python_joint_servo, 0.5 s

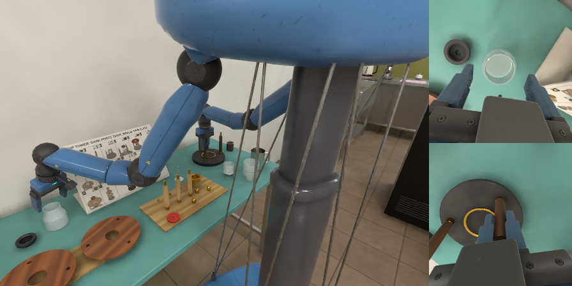R joints -23 42 51 0 -93 -168, 622 11 114, 0 0 -100, -18 98 0, 19. L joints 62 25 80 6 -85 -17, 368 713 124, 24 24 -94, 70 -71 0, 82. Torso joints 662. Base. Camera -473 399 662, 84 -35 -41, -37 -93 1
right.servo_j([-0.394, 0.727, 0.891, 0.005, -1.617, -2.927])
right.gripper.move(0.019)
left.servo_j([1.087, 0.429, 1.391, 0.106, -1.487, -0.303])
left.gripper.move(0.082)
torso.move(0.662)
base.move(0.000, 0.000, 0.000)

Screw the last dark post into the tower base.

right.servo_j([-0.394, 0.726, 0.892, 0.003, -1.614, -2.100])
right.gripper.move(0.000)
